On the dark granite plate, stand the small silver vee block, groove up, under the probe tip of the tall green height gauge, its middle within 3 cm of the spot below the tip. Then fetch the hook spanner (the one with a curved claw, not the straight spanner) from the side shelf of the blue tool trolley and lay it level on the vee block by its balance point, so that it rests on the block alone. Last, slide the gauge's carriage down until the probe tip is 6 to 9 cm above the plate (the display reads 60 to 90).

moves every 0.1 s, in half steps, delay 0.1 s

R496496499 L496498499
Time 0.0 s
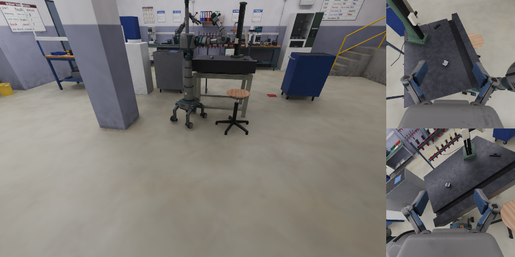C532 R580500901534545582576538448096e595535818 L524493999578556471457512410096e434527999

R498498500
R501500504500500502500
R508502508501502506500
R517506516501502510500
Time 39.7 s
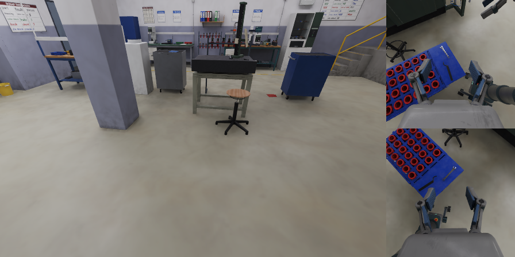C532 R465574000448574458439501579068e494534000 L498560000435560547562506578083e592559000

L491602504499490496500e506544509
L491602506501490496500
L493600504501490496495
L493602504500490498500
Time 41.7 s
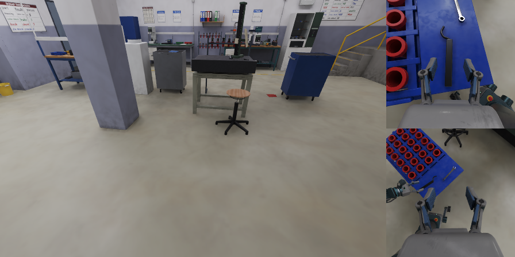C532 R465574000448574458439501579068e494534000 L486665000432569524533500594060e593607000

hold
hold
L504494499
hold
hold
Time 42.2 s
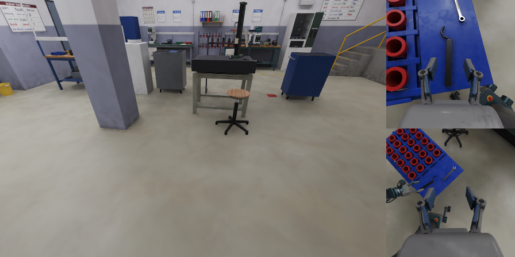C532 R465574000448574458439501579068e494534000 L486665000432569524533500594060e593607000

hold
L496506499501500504497
L488518501502500508490
L481530505503500512494
L479538505503498514500
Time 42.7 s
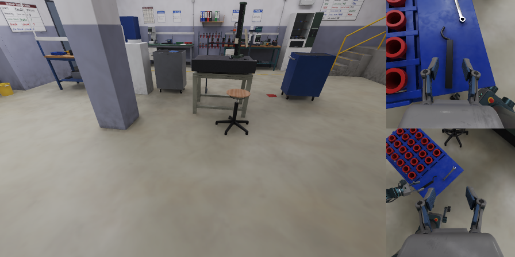C532 R465574000448574458439501579068e494534000 L485666000431568524533500594053e593608000

L486538503504498509500e499528537
L494532500501500506500e502524532
L500526500e499514521
L502520500e495506514
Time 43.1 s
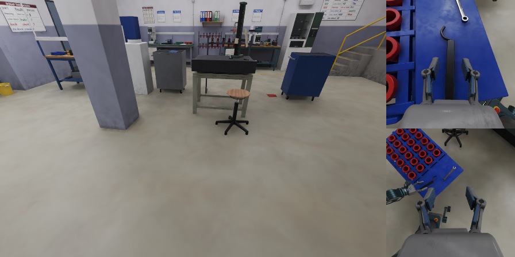C532 R465574000448574458439501579068e494534000 L481676000426562526533500594051e592613000

L504510499500498502503e496502507
L502502500500498502503e497502503
L502498500500500500503e496502501
L502496500500500500460
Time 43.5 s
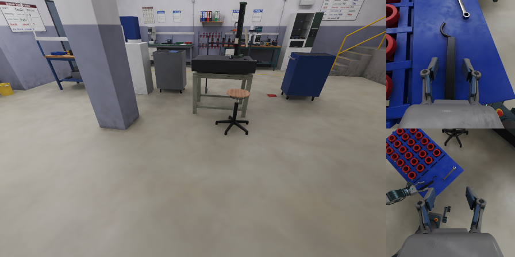C532 R465574000448574458439501579068e494534000 L481679000425561525532500595054e592614000

L502496500500500500460
L502496500500500500460
L502496500500500500463
hold
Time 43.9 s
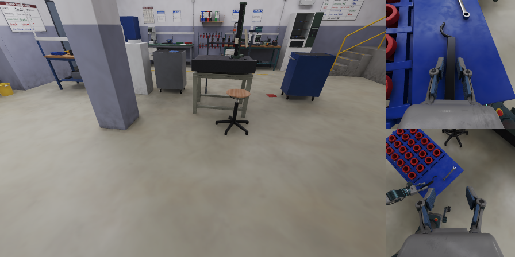C532 R465574000448574458439501579068e494534000 L481679000425562525532500595021e592614000

hold
hold
hold
L502480500
L502460500
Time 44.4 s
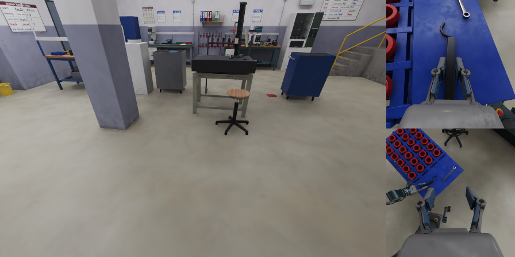C532 R465574000448574458439501579068e494534000 L481679000425562525532501595021e592614000

L501436498
L504420493500498502500
L505410480500492502500e516484473
L506408467500488502500
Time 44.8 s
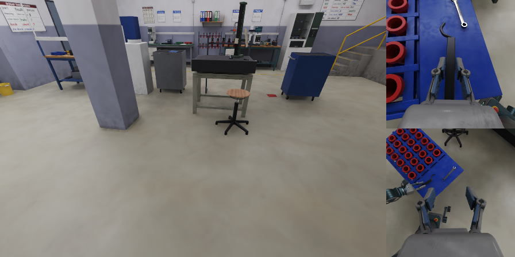C532 R465574000448574458439501579068e494534000 L481667000426562525532500595021e595612000

L509408452500482502500
L510408442500476502500
L513408437500474502500
L513408437500472500500e513480476
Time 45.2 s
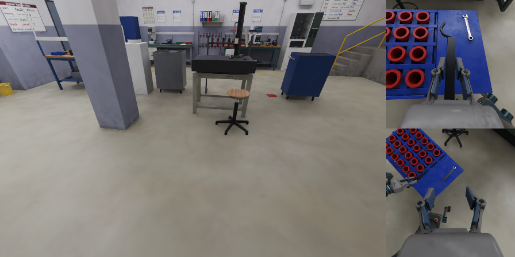C532 R465574000448574458438501579068e494534000 L483648000423562514518500598021e601609000

L513408435500472500500
L512408433500472502500
L513410435500472502500
L513410435499472502500
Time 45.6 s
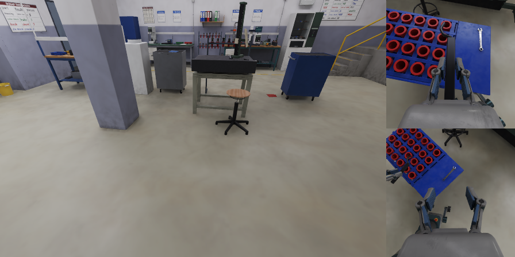C532 R465574000448574458439501579068e494534000 L486628000422562498498500600021e603605000

L513408435499472502500
L513408435500472500500e483470475
L514408434500472500500
L513410435500472500500
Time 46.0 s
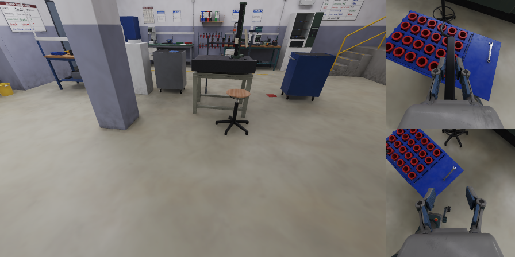C532 R465574000448574458439501579068e494534000 L489609000424562482477500597021e602600000

L513414439500474502500
L513420445499478502500
L510438456498482500500
L507458471500486500500
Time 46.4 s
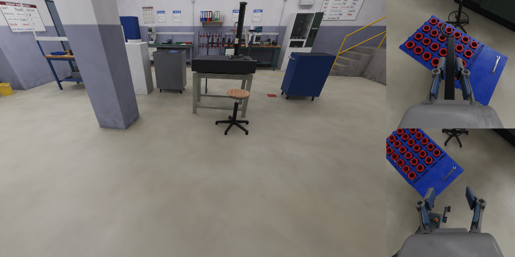C532 R465574000448574458439501579068e494534000 L491591000428562468459500591021e597593000

L504476484
hold
hold
hold
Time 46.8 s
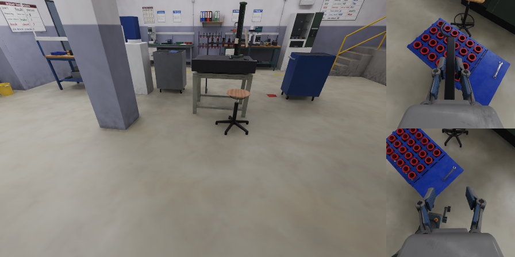C532 R465574000448574458439501579068e494534000 L492586000431562464453500588021e595591000

hold
hold
L504496501
hold
hold
L502496501
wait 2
B500498499
B501494496
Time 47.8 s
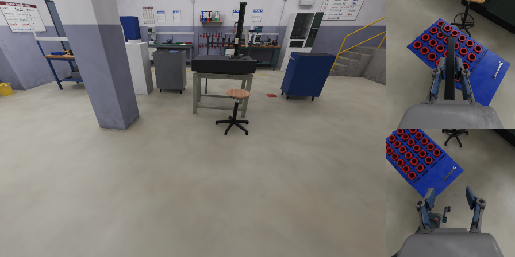C532 R465574000448574458439501579068e494534000 L492586000431562464453500588021e595591000

B501489493
B502484491
L499494511498500500500 B502479488
B503475485
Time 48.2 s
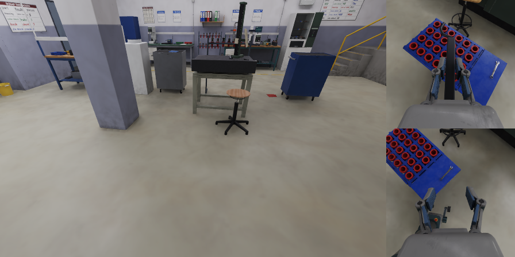C532 R463574000446574460440500580068e494534000 L487586000429562466456499590021e590591000

B503471482
B503468480
B504464478
B504460475
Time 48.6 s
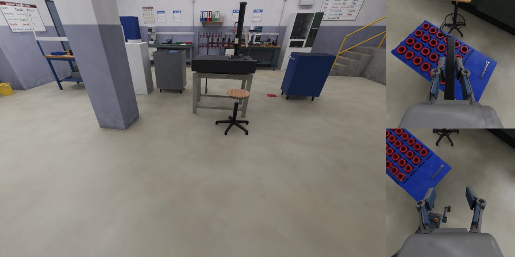C532 R456574000444574463445501584068e493534000 L473586000428562469461500592021e576591000

B504456472
B504452471
B505448469
B505445466
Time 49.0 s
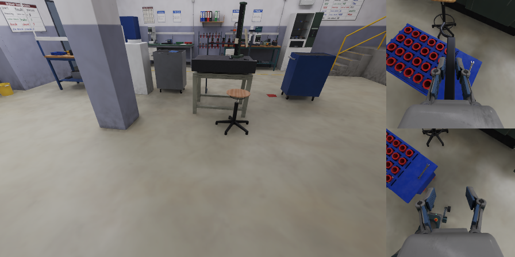C532 R448574000441574468453500588068e494534000 L454586000425562476469500595021e557591000

B505443464
B505440463
B506438462
B506435460
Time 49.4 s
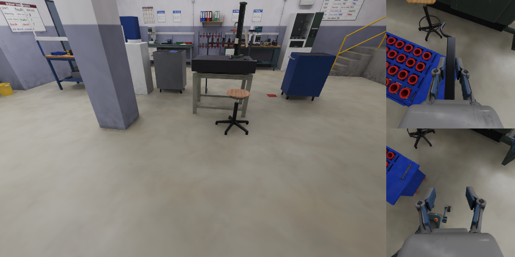C532 R442574000438574475463501593068e498534000 L434586000423562484480500598021e534591000

B506433459
B505431458
B505430457
B506428456
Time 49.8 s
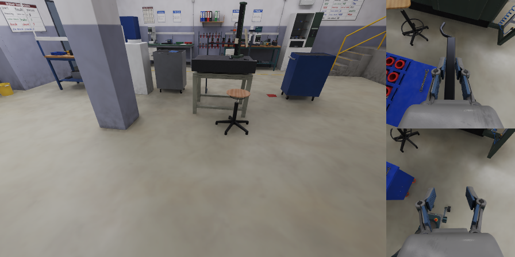C532 R440574000435574483475501597068e506534009 L416586000422562494492500600021e511591000

B506428455
B506427455
B506427455
B506426455
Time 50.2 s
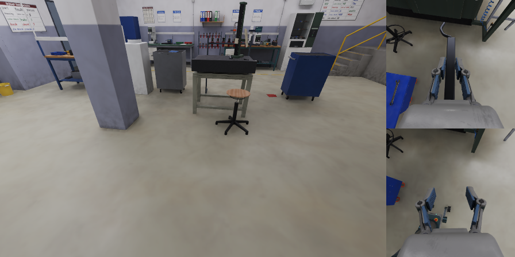C532 R444574000434574492489501599068e520534046 L403586000422562505506500600021e490591000

B506427455
B506427455
B505428456
B505429456
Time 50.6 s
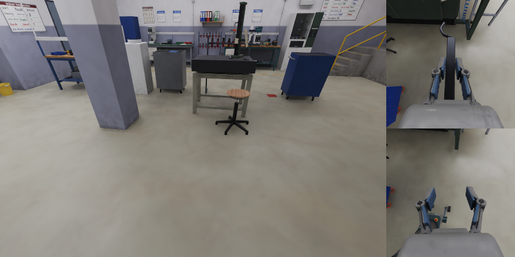C532 R455574024433574501503501600068e540534081 L397586000423562516520500598021e475591000

B506430457
B506432458
B506433459
B505435460
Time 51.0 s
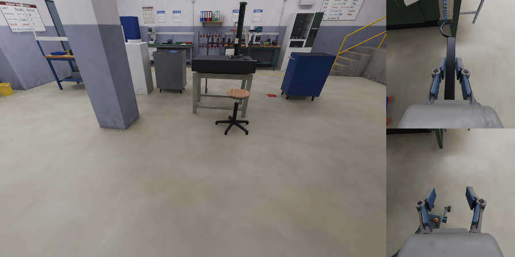C532 R471574067434574510516501599068e563534112 L399586000426562526533500594021e466591000

B505438462
B505441463
B505443465
B505446467
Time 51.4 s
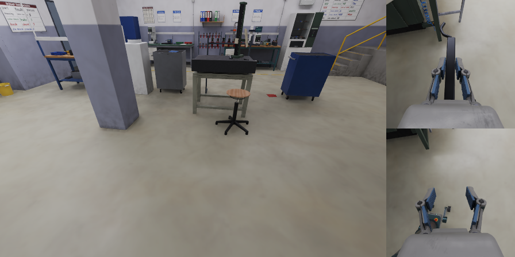C532 R490574102435574517527501596068e587534137 L407586008429562534544500590021e463591000

B505450469
B504453471
B504456473
B504460475
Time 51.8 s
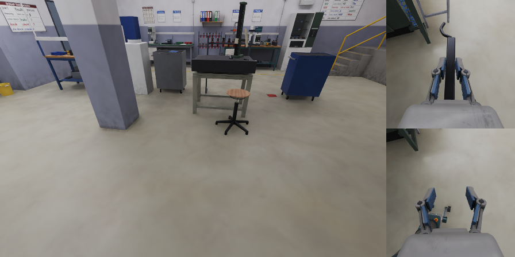C532 R508574129437574523536501593068e608534155 L416586043433562541552500585021e464591000

B504464478
B503468480
B503472483
B503477486
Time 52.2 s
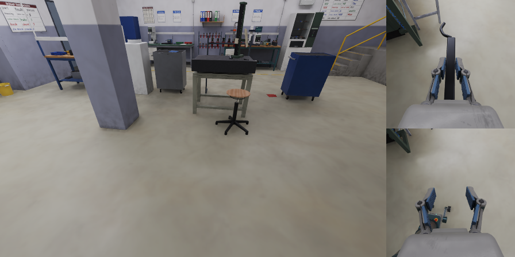C532 R523574146439574528542501591068e625533166 L425586067436562545558500582021e466591000

B502481488
B501485491
B501490494
B501494496
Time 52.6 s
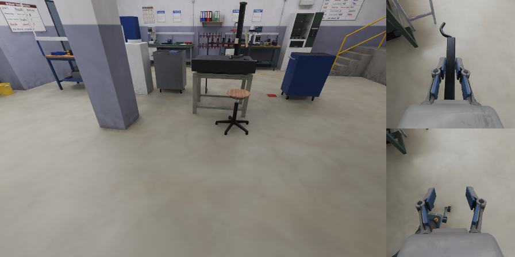C532 R530574155440574530545501589068e634533172 L430586078437562547560500580021e468591000

hold
B502498499
B504495499
B506492499
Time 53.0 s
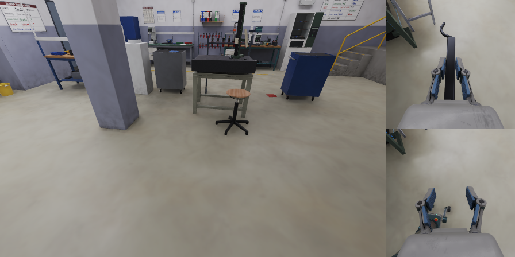C532 R531574156440574530546501589068e635533173 L431586080438562548561500579021e468591000

B508488498
B510485497
B512482496
B514480495
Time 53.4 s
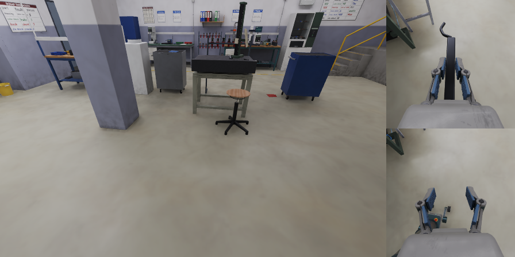C532 R532574163441574531547500588068e637534179 L431586088438562549562500579021e468591000

B517477495
B519474494
B520471493
B522468493
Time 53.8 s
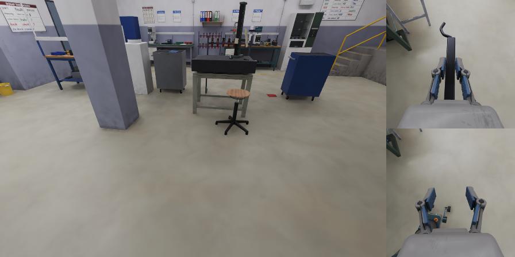C532 R535574177441574532548501588068e640534190 L432586104439562550563500578021e468591005

B524466492
B526463491
B527461491
B529458491
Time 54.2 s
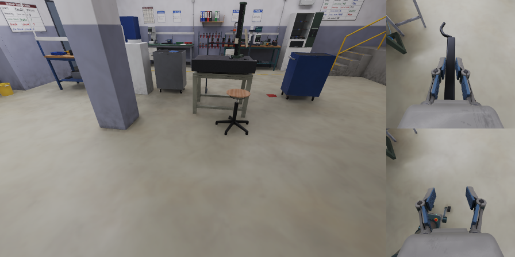C532 R539574197442574533550501586068e645534207 L435586127440562551565500576021e468591026

B531456490
B532453489
B533452489
B535450489
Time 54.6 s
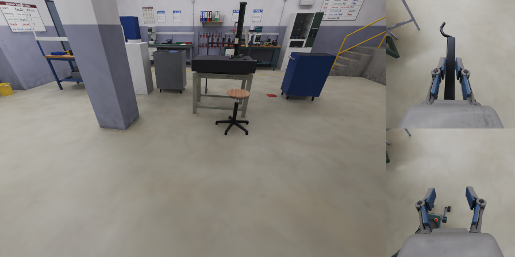C532 R545574223443574535553501585068e651534228 L439586155442562553567500574021e469591053

B536448488
B537446488
B538445488
B539444487
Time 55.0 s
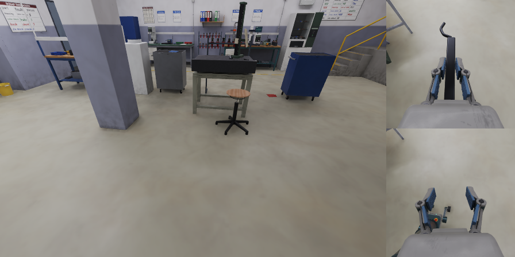C532 R553574252444574537556501583068e659534253 L445586189444562555570500572021e471591085

B539443487
B540442487
B541441486
B542440486
